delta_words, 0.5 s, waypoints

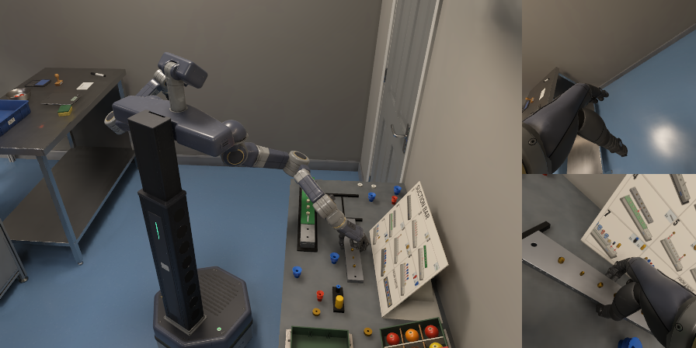R 329 1156 1188, 2 100 0, 100 -2 -9, 52, tips 15 14 125, 24 81 126, 6 81 126, -10 40 66, -21 39 59. L -470 951 2037, 0 100 0, 0 0 -100, 96, tips 15 12 123, 21 -106 124, 4 -106 125, -13 -107 122, -28 -104 102. Base. Camera 2023, -1 56 83, 100 2 0

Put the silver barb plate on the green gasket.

R up 6 close 18t504548483i498473494m499474492r500500494l502500495 L right 0 B500500500
